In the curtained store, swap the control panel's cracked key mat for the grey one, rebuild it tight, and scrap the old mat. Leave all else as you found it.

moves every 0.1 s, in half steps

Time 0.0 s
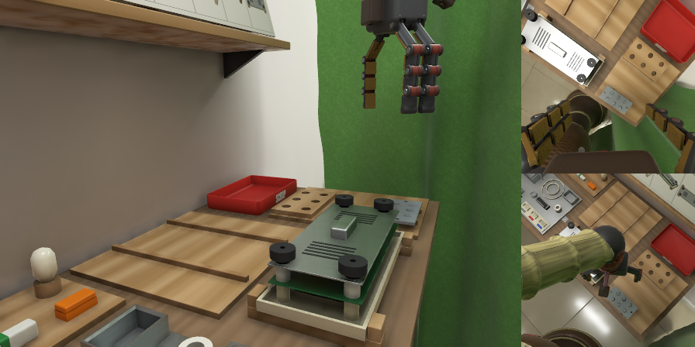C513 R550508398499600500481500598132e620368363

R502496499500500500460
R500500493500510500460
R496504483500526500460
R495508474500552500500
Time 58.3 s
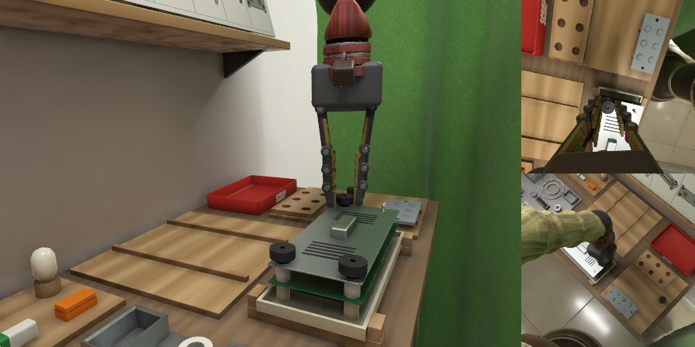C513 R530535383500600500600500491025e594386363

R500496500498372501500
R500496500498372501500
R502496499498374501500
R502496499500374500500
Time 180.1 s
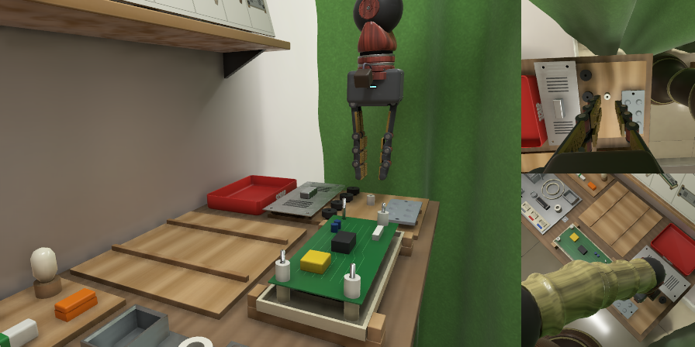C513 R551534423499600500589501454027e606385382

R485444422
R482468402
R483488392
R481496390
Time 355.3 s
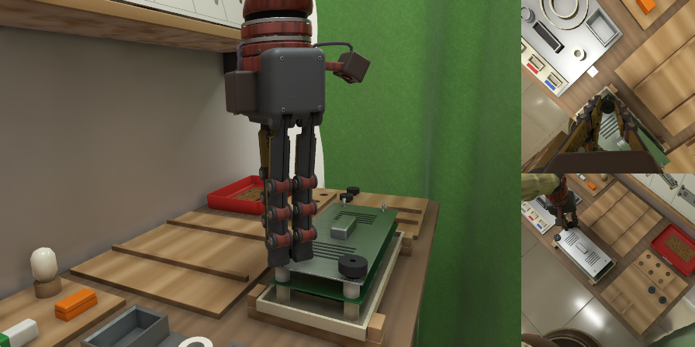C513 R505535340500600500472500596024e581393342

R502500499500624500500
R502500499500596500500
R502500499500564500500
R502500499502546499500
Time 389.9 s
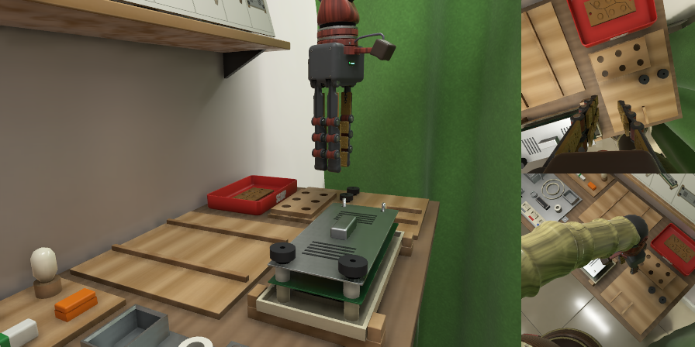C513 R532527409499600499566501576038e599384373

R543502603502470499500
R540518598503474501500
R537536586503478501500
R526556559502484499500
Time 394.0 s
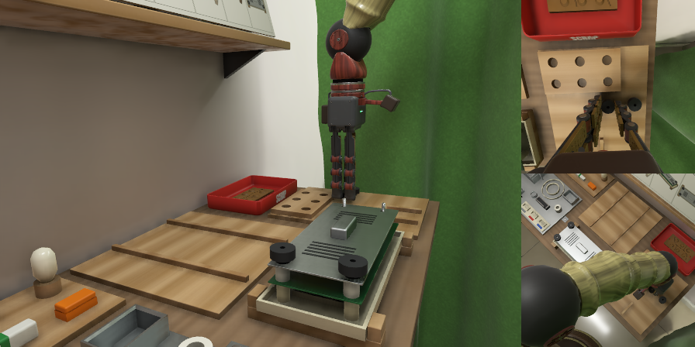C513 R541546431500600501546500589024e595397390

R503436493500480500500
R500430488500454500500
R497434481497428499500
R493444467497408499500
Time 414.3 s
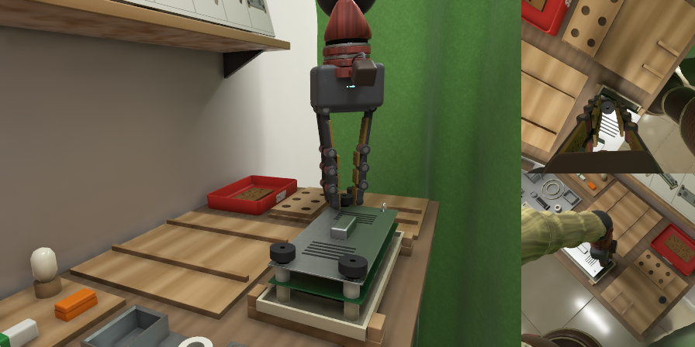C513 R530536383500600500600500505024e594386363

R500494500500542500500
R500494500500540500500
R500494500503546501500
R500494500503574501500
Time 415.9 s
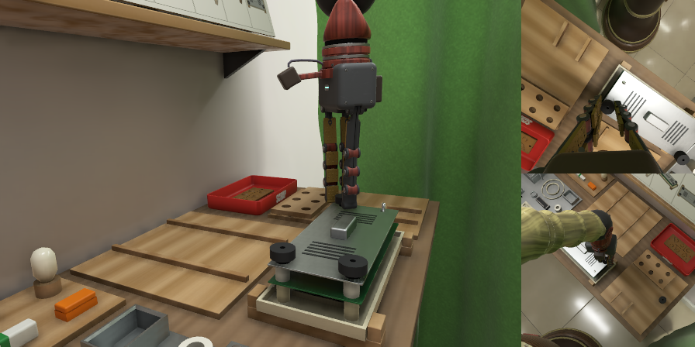C513 R530536383500600500512500401024e594386363

R501494502500540500500
R503494501500526500500
hold
hold
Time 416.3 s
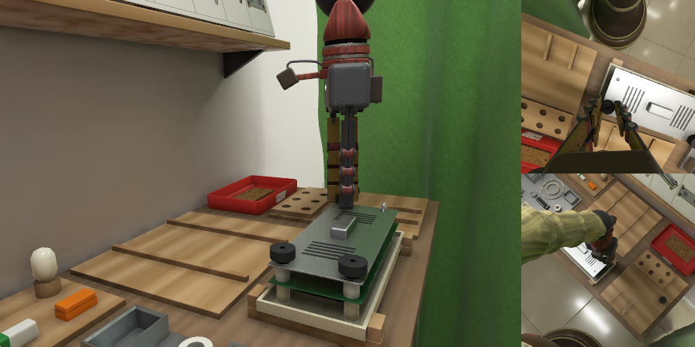C513 R530536383500600500493500400024e594386363

R503494501501498502508
R503494501501494502500
R503494501500486500500
R503494501500470500500
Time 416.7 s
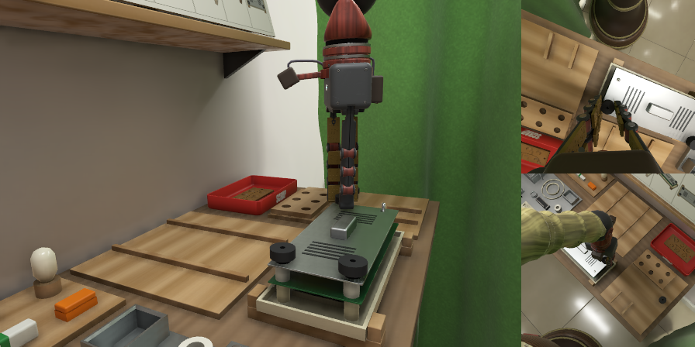C513 R530536383500600500497500400026e594386363

R503494501500432500500
R503498498500396500500
R501498497500378500500
R501498497500374500500
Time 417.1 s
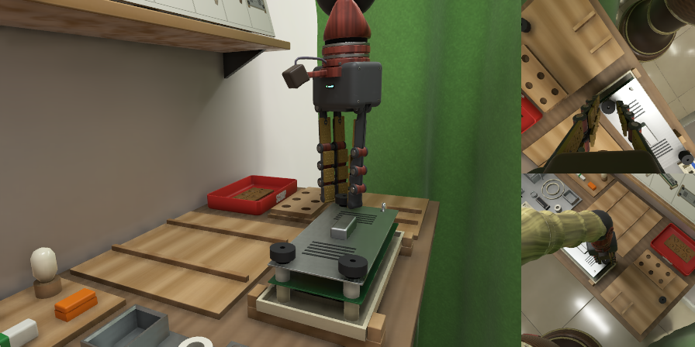C513 R530535383500600500556500417032e594386363

R502498499498374501500
R504498500498374501500
R504496500500374500500
R503496498500372500500
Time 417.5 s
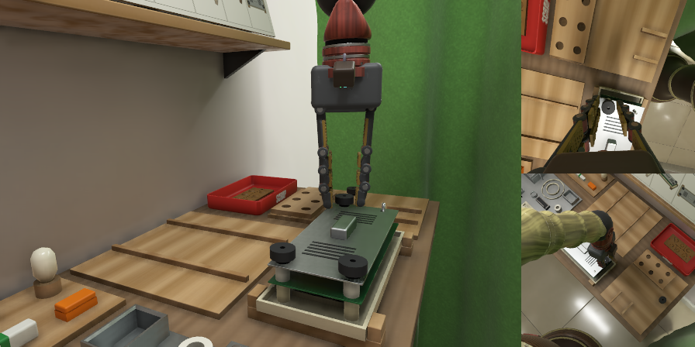C513 R530536383500600500598500481032e594386363

R502496499500372500500
R502498499497374499500
R502496499499374498500
R502496499500374500500
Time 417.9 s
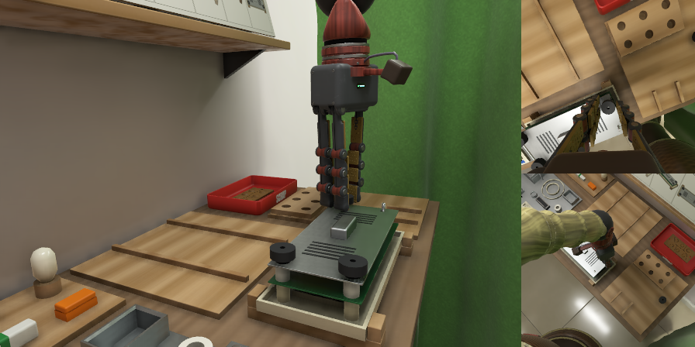C513 R530536383500600500568500574032e594386363

R502496499498374501500
R503496498498374501500
R503496498498372501500
R502498499500372500500
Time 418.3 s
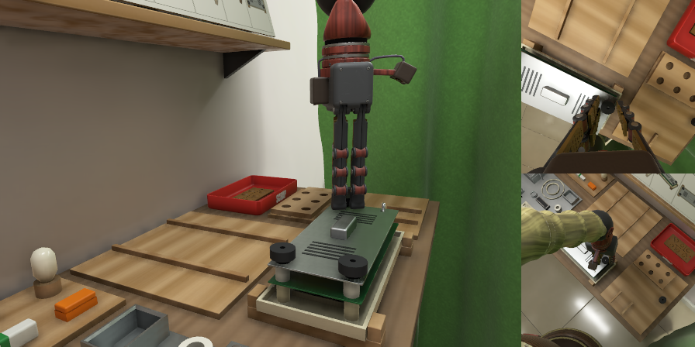C513 R530535383500600500484500599032e594386363

R502498499500374500500
R502496499500374500500
R503496498498374501500
R503496498498374501500
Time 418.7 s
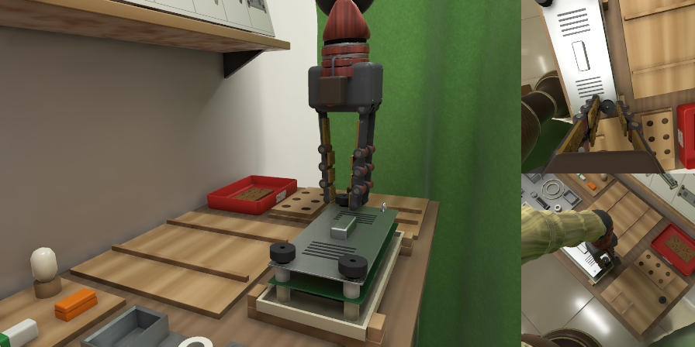C513 R530535383500600500413500549032e594386363

R502496499498374501500
R502496499500372500500
R502498499500372500500
R503498498498382501500
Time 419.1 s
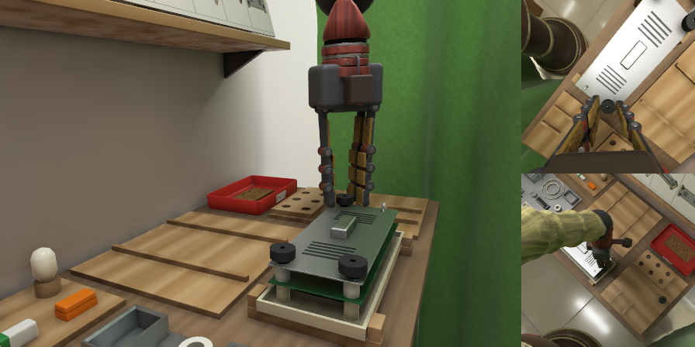C513 R530536383500600500407500462032e594386363

R502496499498424501500
hold
hold
R503496498501500502500
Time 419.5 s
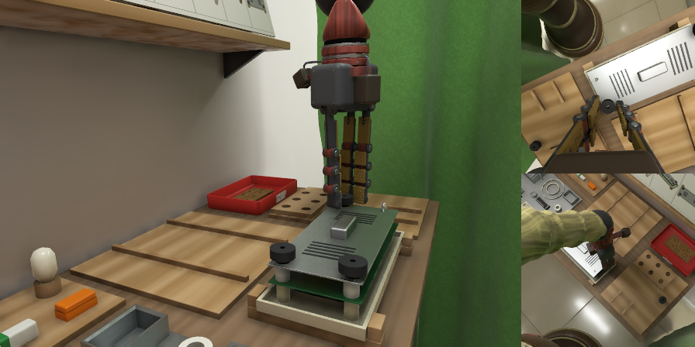C513 R530535383500600500425500434032e594386363

hold
hold
hold
hold
R502498499500502500490
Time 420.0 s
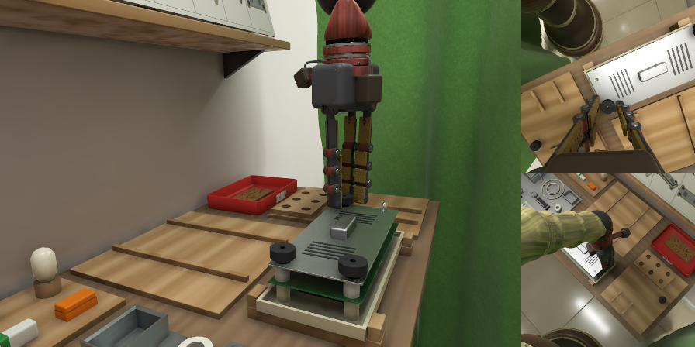C513 R530535383500600500425500434032e595386363

R502498499500504500500
R502496499500512500500
R502496499500528500500
R503496498500566500500
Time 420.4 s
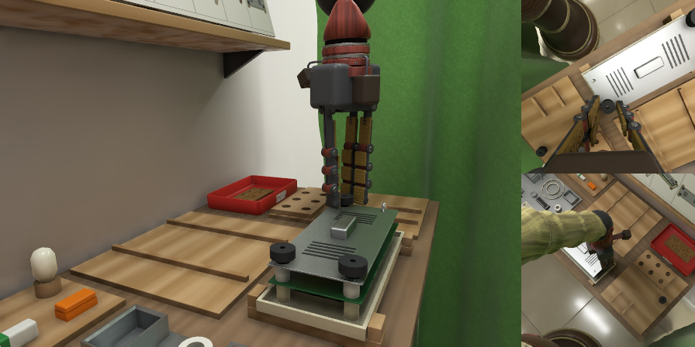C513 R529535383500600500416500446029e594386363

R503496498502602499500
R502496499502622499500
R502496499502626499500
R502496499501628502500
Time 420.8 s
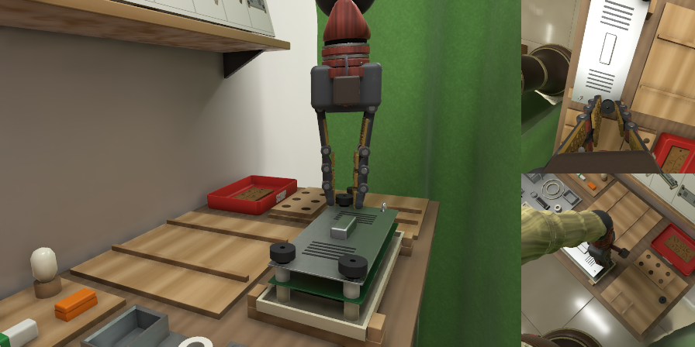C513 R530536383500600500404500527024e594386363

R502496499501626502500
R502496499500626500500
R502496499500626500500
R501496497502628499500
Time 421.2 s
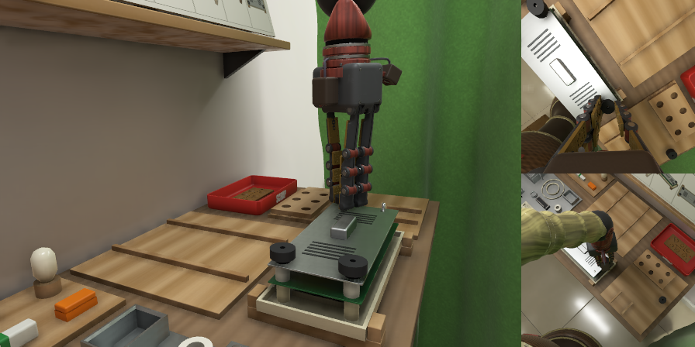C513 R530536383500600500461500592024e594386363

R501496497502628499500
R501496497501626502500
R502496499501626502500
R500496500501626502500
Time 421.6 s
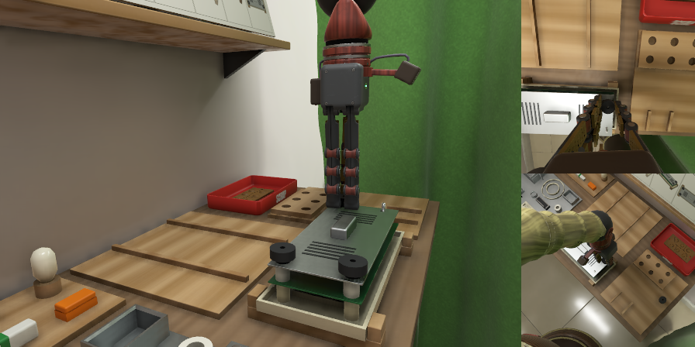C513 R530536383500600500548500588024e594386363

R500496500500622500500
R500496500501594502500
R500496500501564502500
R500494500501546502500
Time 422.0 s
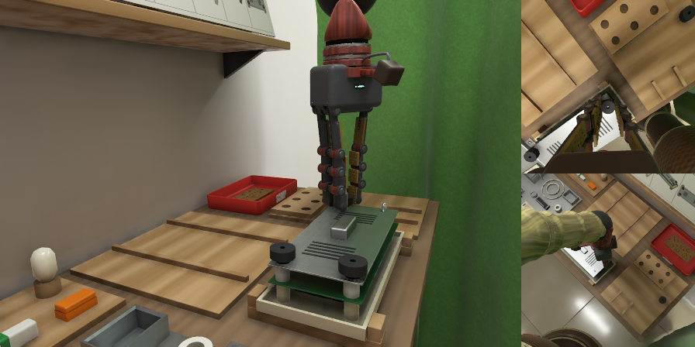C513 R530536383500600500588500548024e594386363

R500494500500542500500
R500494500500540500500
R500494500502546499500
R500494500503574501500
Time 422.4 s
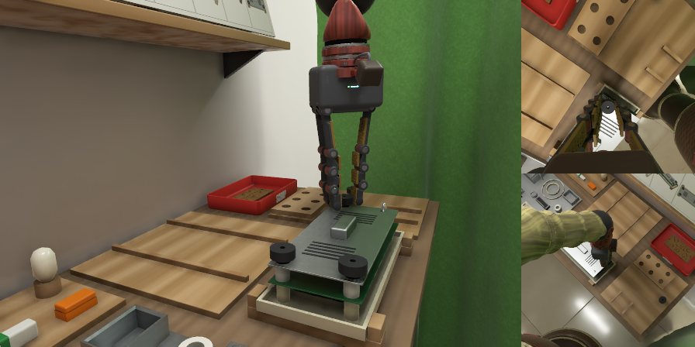C513 R530536383501600500599499513024e594386363

R500494500503606501500
R501494502501622502500
R501494502501626502500
R503494501503628501500
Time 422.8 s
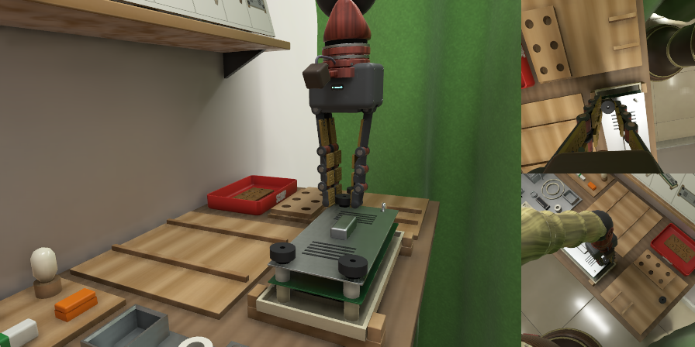C513 R530536383500600500582500442024e594386364

R503494501503628501500
R503494501502626499500
R503494501500618500500
R503494501503576501500
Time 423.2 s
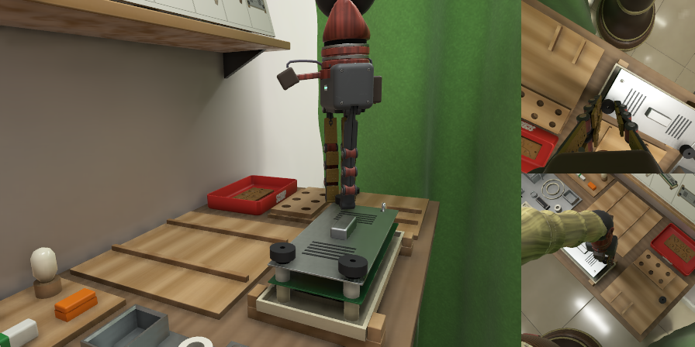C513 R530536383500600499499499400024e594386364

R503494501503532501500
hold
R503494501500500500500
hold
hold
